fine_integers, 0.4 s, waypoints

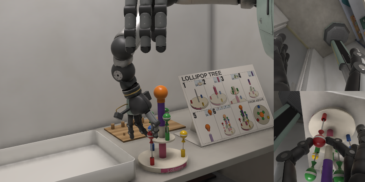R 467 -134 137, -33 -11 -94, 74 -64 -19, 21, tips 0 -20 144, 23 80 145, 0 18 146, -23 77 145. L 389 403 506, 0 0 -100, 0 -100 0, 126, tips 0 76 145, 23 -74 147, 0 -74 147, -23 -74 147. Base. Camera 315 1023 562, 16 -96 -23, -99 -15 -4
46692,-13434,13656,-27551,-13074,5435,2059,0,-2019,14449,2303,7970,14473,0,1809,14623,-2303,7734,14505,38947,40317,50575,31392,1,-33,12610,0,7573,14486,2303,-7409,14653,0,-7409,14653,-2303,-7409,14653,0,0,0

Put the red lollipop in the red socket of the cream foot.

46644,-13399,11936,-27567,-13068,5341,526,0,-738,13956,2303,7935,14490,0,201,14019,-2303,7716,14511,38960,40297,50578,31404,-1,-17,12610,0,7573,14486,2303,-7409,14653,0,-7410,14652,-2303,-7410,14652,-4,11,12
